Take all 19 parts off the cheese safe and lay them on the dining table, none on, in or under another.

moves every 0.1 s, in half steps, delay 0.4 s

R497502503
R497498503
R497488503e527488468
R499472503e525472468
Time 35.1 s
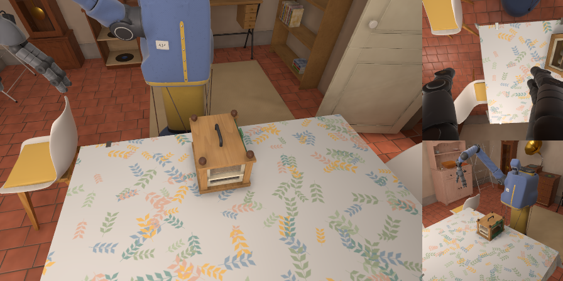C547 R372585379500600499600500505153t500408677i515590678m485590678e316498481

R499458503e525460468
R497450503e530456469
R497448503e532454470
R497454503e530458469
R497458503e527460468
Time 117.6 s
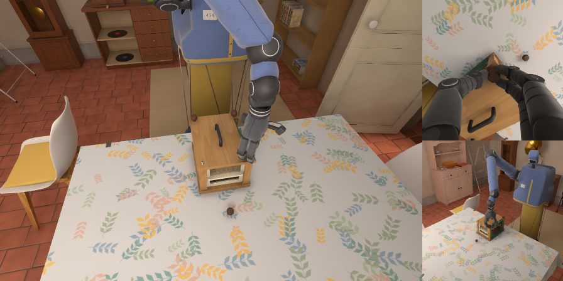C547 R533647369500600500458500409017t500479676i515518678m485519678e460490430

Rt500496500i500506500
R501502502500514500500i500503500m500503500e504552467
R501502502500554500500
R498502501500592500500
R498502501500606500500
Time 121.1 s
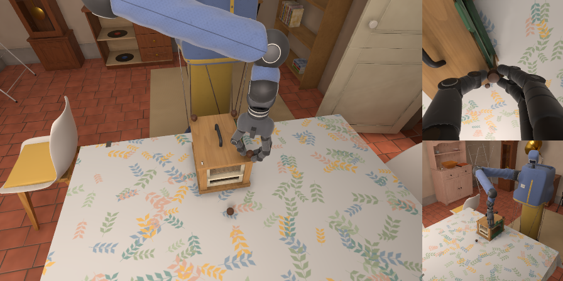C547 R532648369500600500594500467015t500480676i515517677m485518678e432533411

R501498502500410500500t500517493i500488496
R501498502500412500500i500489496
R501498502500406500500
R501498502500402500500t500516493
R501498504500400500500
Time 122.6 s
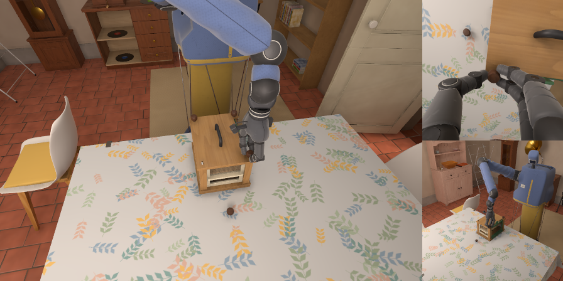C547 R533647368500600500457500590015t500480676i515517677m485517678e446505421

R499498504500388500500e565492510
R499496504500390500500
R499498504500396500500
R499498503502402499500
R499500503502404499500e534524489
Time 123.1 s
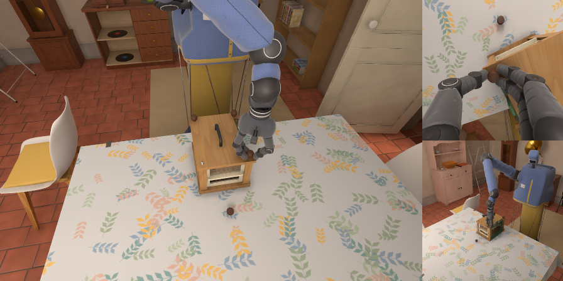C547 R534647369500600500400500503015t500480676i515517677m485517678e456494427

R499500503499404498500e518534479
R497498503499420498500e504542473
R499494503500444500500e498548469
R499494503500468500500e500548468
R499496503500488500500
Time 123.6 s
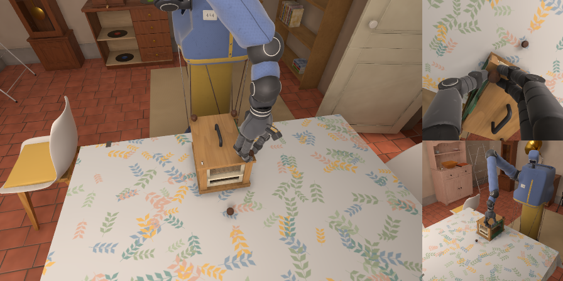C547 R534647369500600500431500428015t500480676i515517677m485517678e462488431

hold
hold
hold
hold
R501480504e506536479
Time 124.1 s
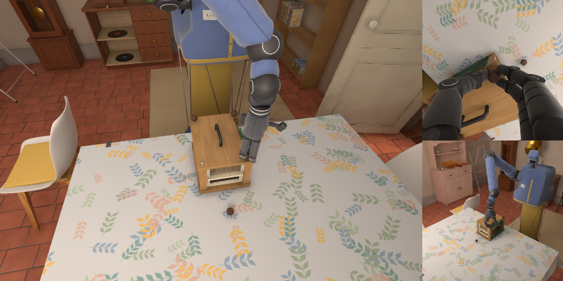C547 R533646369500600500462500408015t500480676i515517677m485517678e459490430

R507462508500504500500e492538475
R523470520500520500500e492558463
R542496532500540500500e499588448
R552524535501564502500e511610439
R551536534501582502500e526606445
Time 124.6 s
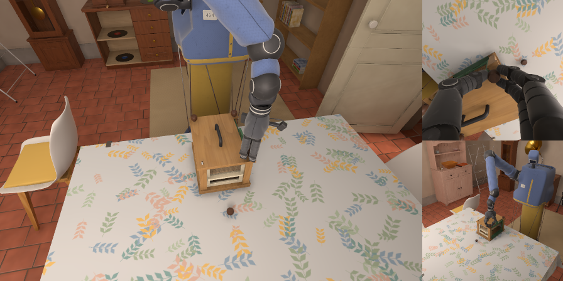C547 R534643369500600499461500408015t500480676i515517677m485517678e455490429

R547544533500588500500e535596454
R543546534500592500500e535592461
R538548532500592500500e539594464
R535550528500592500500e539594466
R534554527500592500500
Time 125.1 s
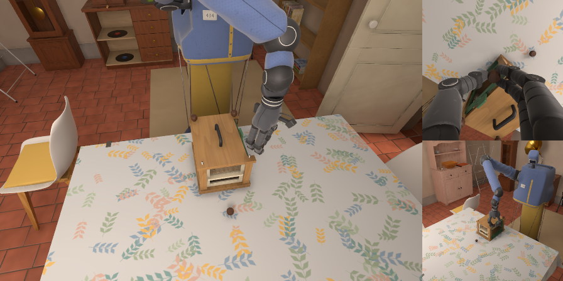C547 R545645376500600500421500439015t500480676i515517677m485517678e453507420

R531554523498590501500
R528556522498592501500
R527558523498592501500
R523560520500592500500
R521562518500592500500e533592485
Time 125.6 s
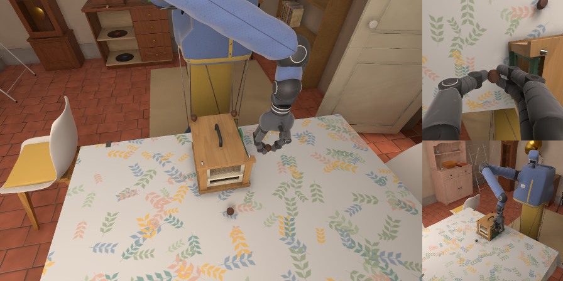C547 R555658383500600500402500519015t500480676i515517677m485517678e458526413

R518568517498590501500e537580490
R515574514498582501500e537584492
R512572511497558499500
R504566507499532498500
R499550504
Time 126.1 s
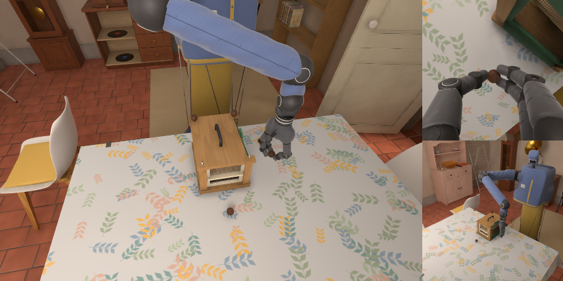C547 R562676388500600500456499590015t500480676i515517677m485517678e462545409

R499534503500504500500t500512495i500492497m500490496
R501516502t500505499i500497499m500496499
R499506504t500499500i500501500m500501500
Rt500498500i500502500m500502500
Rt500497500i500503500m500503500
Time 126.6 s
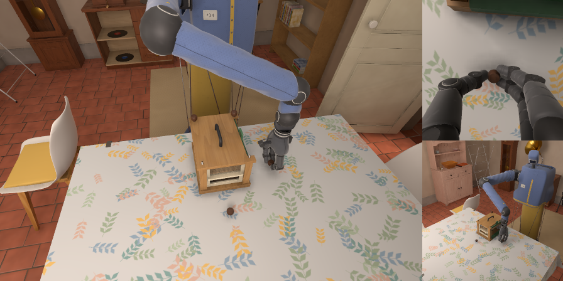C547 R563690389500600500483500599015t500480676i515517677m485517678e465557407

Rt500496500i500504500m500504500
Rt500490500i500509500m500510500
Rt500489500
Rt500493500
Rt500499500
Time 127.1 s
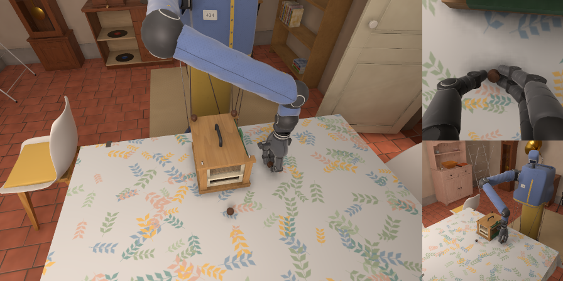C547 R563691389500600500484500599022t500477677i515521678m485521678e465558407

Rt500502500
hold
hold
hold
R499474503
R497446505500504500500
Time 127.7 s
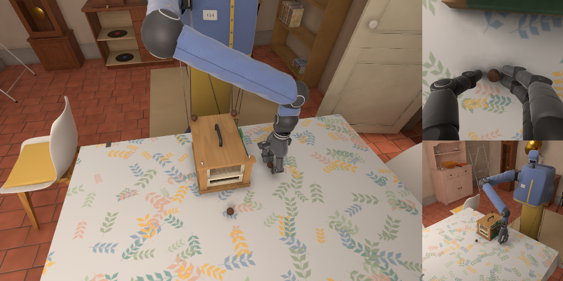C547 R564691389500600500484500599038t500469677i515529678m485530678e465558407

R487418513498520501500
R474406523498540501500e473468501
R465406533500562500500
R461418536503580501500
R458430539503588501500
R456432540501588502500e460500499
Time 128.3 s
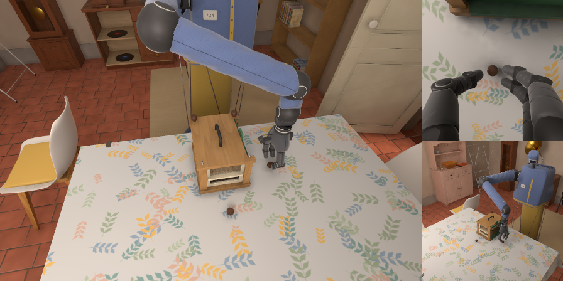C547 R562679390500600499493501600038t500469677i515529678m485530678e459549408

R455434542501586502500e460492501
R456438544503584501500e466464507
R456444544503582501500e469464508
R455442542503582501500e470454512
R454446545503582501500e466456513
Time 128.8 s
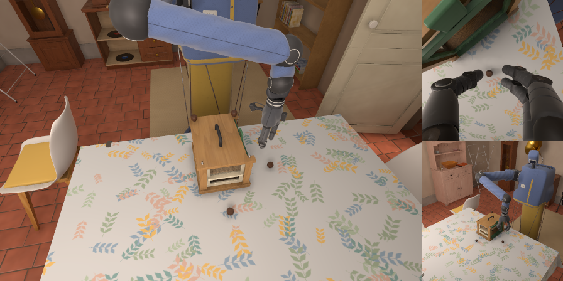C547 R551658400501600499562501579038t500469677i515529678m485530678e444543408

R452448546503582501500e464470512
R451450548503582501500e466458518
R446448552503580501500e466422530
R439448558501576502500e463402542
R444468554501554502500e466440530
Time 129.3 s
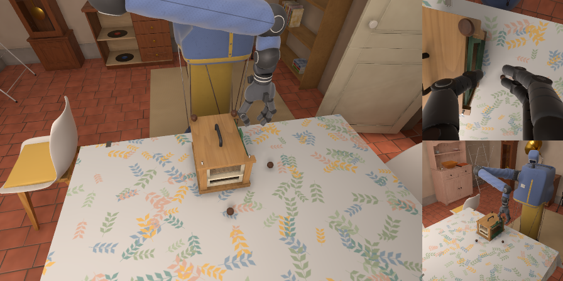C547 R538641412501600499600499508038t500469677i515529678m485530678e431528412

R458496544503528501500e473492509
R479518524504512501500
R492528509
R501524504
R502512506
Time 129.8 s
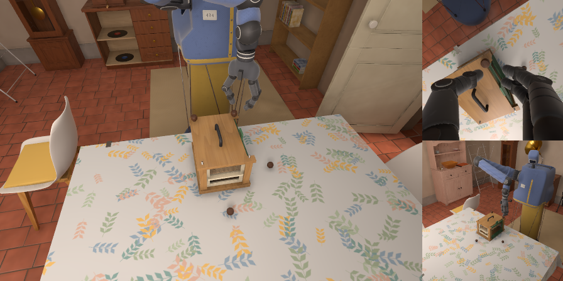C547 R524632425500600499589499455038t500469677i515529678m485530678e421509421

R502502506
hold
hold
hold
hold
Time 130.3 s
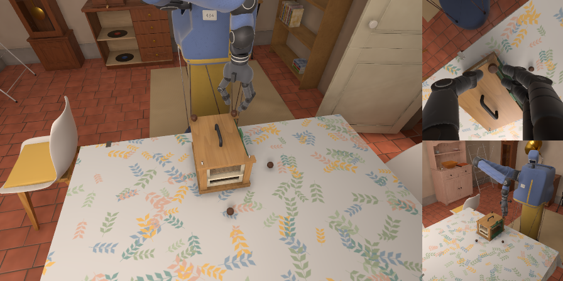C547 R523636426500600500589500454038t500469677i515529678m485530678e420512420

R503500503
R506498504
hold
hold
hold
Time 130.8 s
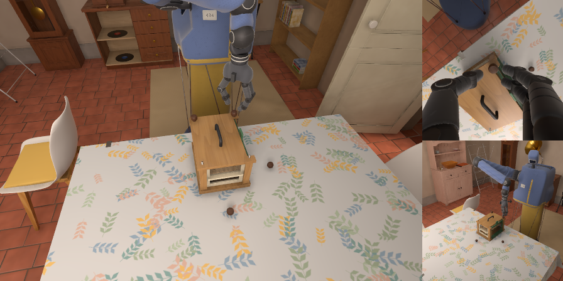C547 R523636426500600500589500454038t500469677i515529678m485530678e420512420

R503516503
R503530501
R503542501
R501544502t500504500i500497501m500495500e513542481
R501540504t500512500i500489501m500487500
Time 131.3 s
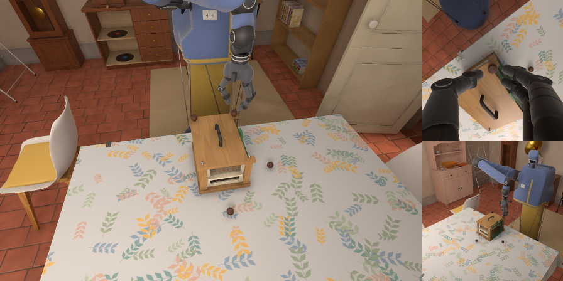C547 R523637426500600500589500454038t500469677i515529678m485530678e421513420

R501528504t500512500i500488500m500487500
R501514504t500505500i500496500m500497500
R503504503497500499500t500506497i500497498m500498498
Rt500515493i500491495m500491495
Rt500525488i500483492m500483492
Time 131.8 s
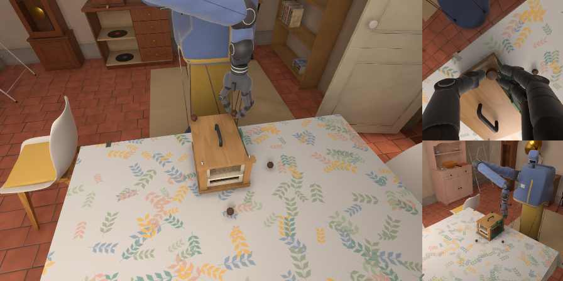C547 R523647425500600501589501454022t500476677i515521679m485520679e423519417

R505500503500494500500t500526487i500484493m500483492
R504498501500460500500t500527488i500485495m500481493
R504496501500424500500i500485495e510498499
R504496501500406500500t500526488
R504498501500404500500e513494500
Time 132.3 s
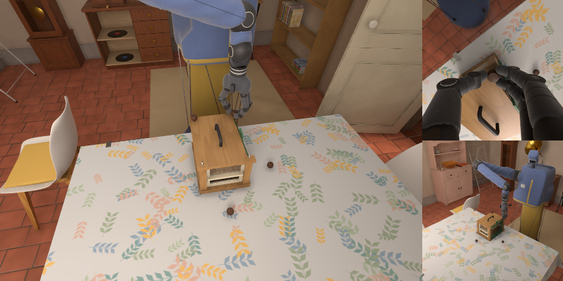C547 R523648426500600500589500455015t500479675i515515675m485517676e423519417

R504498501500404500500
R504496501500402500500
R506498500500402500500e515494499
R507498502500402500500
R505496503500402500500
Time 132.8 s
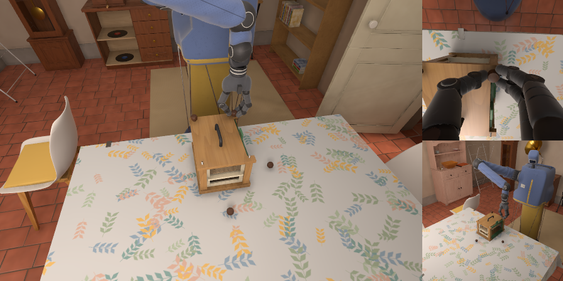C547 R522648425500600500595500531014t500480675i515515676m485517677e424515418

R505498503500400500500e515498499
R505498503500402500500
R505496503500402500500e517494501
R505498503500402500500
R505498503500400500500e519494500
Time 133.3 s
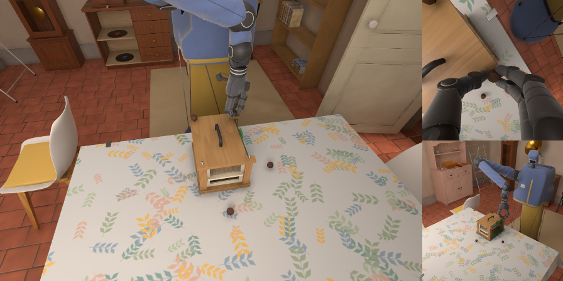C547 R523648425500600500527500596014t500480675i515515676m485517677e426510420

R504498505500398500500
R504498505500398500500e519494500
R503498503500400500500
R503498503500398500500e519494500
R503496503500400500500
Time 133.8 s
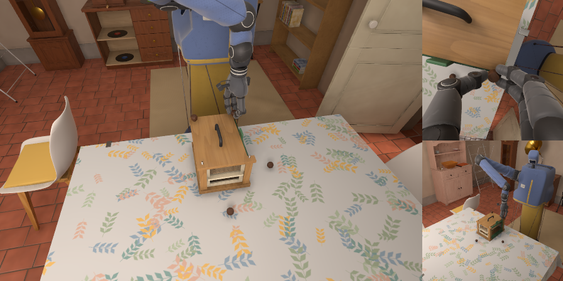C547 R523648425500600500447500585014t500480675i515515676m485517677e429504422

R501498504500400500500e519494500
R501498504499400498500
R501496504499398498500e517494501
R501496504500400500500
R501498502500400500500e522496501
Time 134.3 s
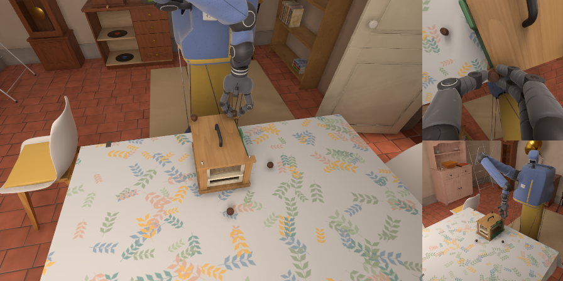C547 R524648425499600500400499510014t500480675i515515677m485517677e433498425

R501498502502400499500
R501496502500400500500e517496501
R501496502500398500500t500525488i500485493m500480491
R501498502500402500500t500520491i500488495m500484493e522496501
R500496500502422499500t500508497i500495498m500494498
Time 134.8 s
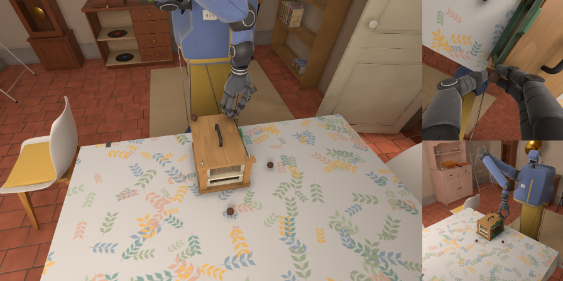C547 R524648425500600500439500421014t500480675i515515677m485517677e437492428

R500496500499444498500t500499500i500501500m500501500
R503498501499470498500t500499500i500502500m500502500
Rt500498499i500504500m500504500
Rt500498499i500504500m500504500
Rt500496500i500507501m500506500
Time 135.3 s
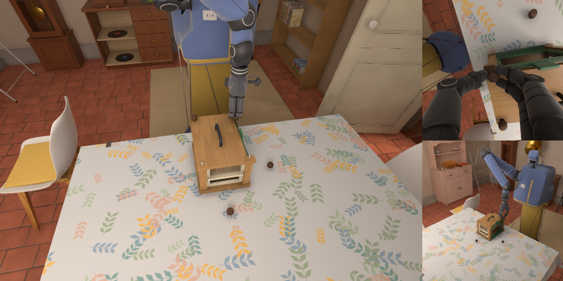C547 R524647425500600500502500400016t500478676i515515677m485518677e440487432

Rt500495500i500507501
Rt500497501m500504501
R499500503t500500501i500503501
R497500503
hold
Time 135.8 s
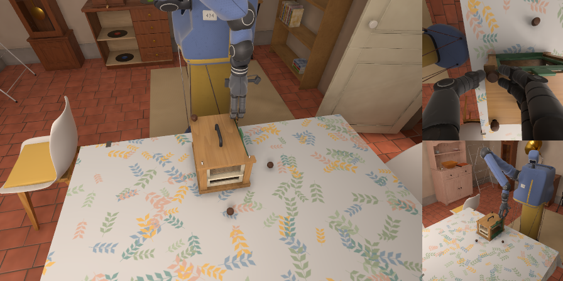C547 R524647425500600500506500400031t500472676i515524677m485525677e440487432

Ri500501500
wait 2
R503502503500540500500e506526481
R503502503500580500500
R501502502500598500500
R501502502500596500500e493542473
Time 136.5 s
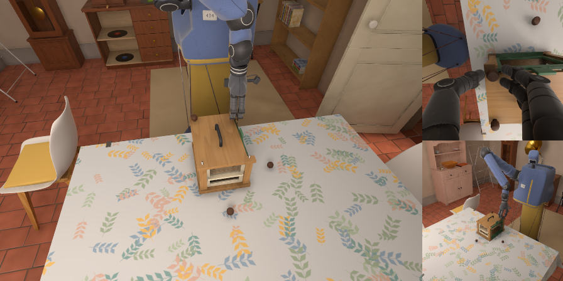C547 R523647425500600500506500400032t500472677i515526678m485527678e439487432

R501500502500596500500
R503500503500596500500
R501502504499598503500e496542474
R501502502499598503500
R501502502500598500500e497540478
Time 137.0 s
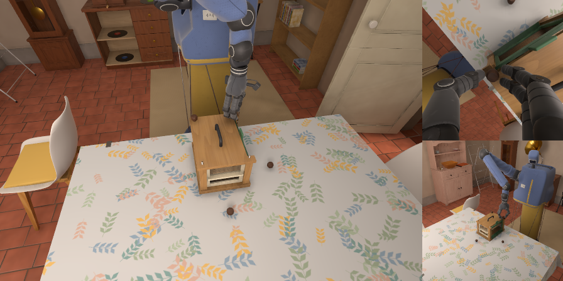C547 R523647425500600500438500421032t500472677i515527678m485527678e436492429

R503500501500598500500
R501500502498598501500
R501502504498598501500e494542477
R501502504500598500500
R501500502500598500500e496538480
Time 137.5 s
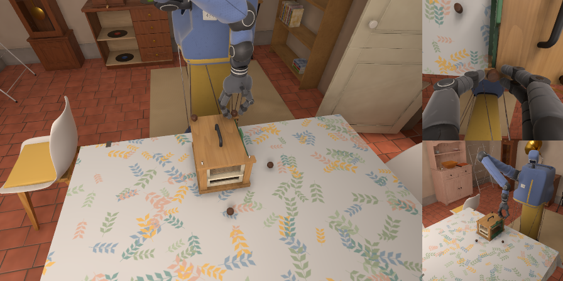C547 R523647425500600500400500499032t500472677i515527678m485527678e432498425

R501500502498596501500
R501500502498598501500
R499502504500598500500e494544481
R501502504500598500500
R499502504500596500500e501536485
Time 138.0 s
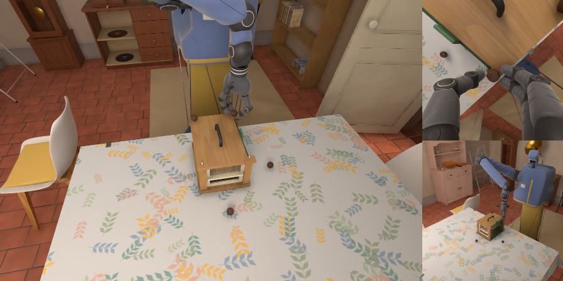C547 R523647424500600500437500578032t500472677i515527678m485527678e429503423

R501500502500596500500
R501500504500598500500
R499502504501598502500e501538483
R499502504501598502500
R501500504498596501500
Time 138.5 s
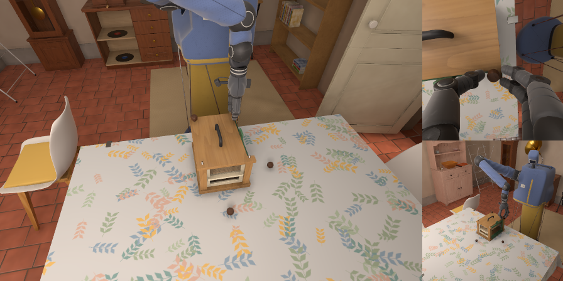C547 R523647424501600500530500595032t500472677i515527678m485527678e426509420

R502500506498598501500e499536485
R502500506500598500500
R502502506500596500500e497534486
R501502504500598500500
R504500505500598500500e502534487
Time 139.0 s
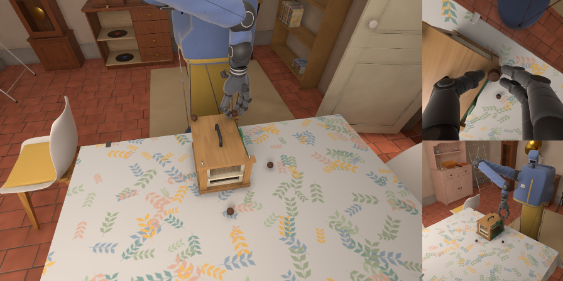C547 R523647425500600500593500535032t500472677i515527678m485527678e424515418

R502502506500594500500t500505500i500496500m500495500
R502502506498574501500t500512500i500488500m500488500
R501500504500550500500t500503499i500497499m500497499
R503500503500526500500t500512496i500491497m500491497
R503500503t500521490i500486494m500486494
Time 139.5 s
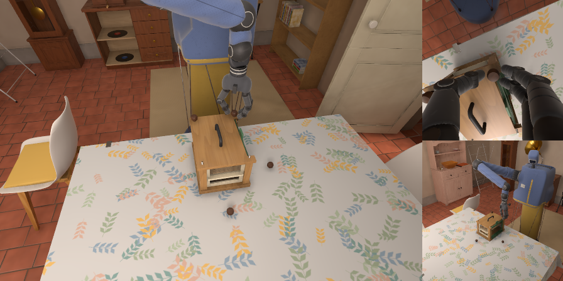C547 R523648425500600500587500450030t500474677i515526678m485526678e422519417

Ri500485495m500485495
Rt500521491i500486495m500486495
R503498503500494500500t500524488i500483493m500483493
R503498501500460500500t500525487i500483493e510502499
R503498501500424500500t500527487i500481493m500481492
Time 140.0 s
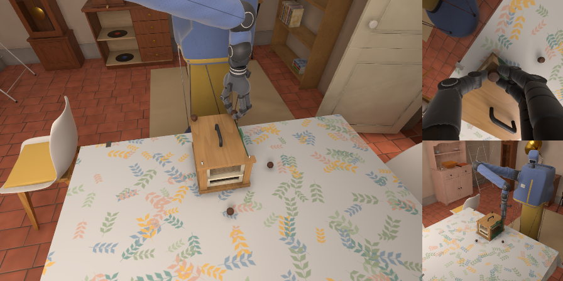C547 R523648425500600500573500431015t500481676i515518677m485517677e422521416

R502498499500404500500
R504498499500400500500e513496500
R504498499500400500500
R504498501500400500500e515494499
R504498501500402500500
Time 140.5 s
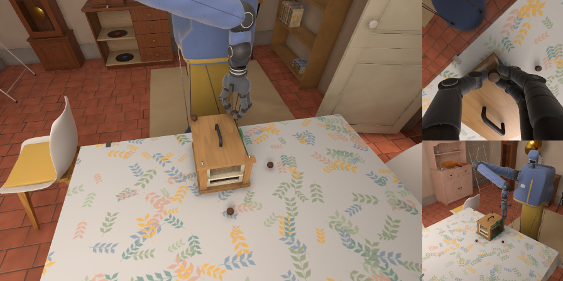C547 R522648425500600500592500461013t500481675i515517677m485517677e422519417

R504498501498402501500e516494499
R504496501498402501500
R506498500501402502500e523494499
R504498501501402502500
R505496503500402500500e519494500
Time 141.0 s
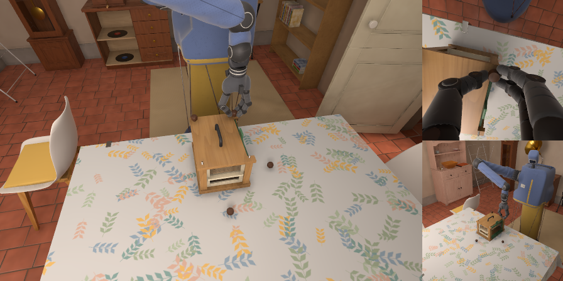C547 R523648425501600500583500556013t500481675i515517677m485517677e424513419

R505498503500402500500
R505498503500402500500e519494500
R506496504499402498500
R504498505499404498500e517496501
R504498505500402500500
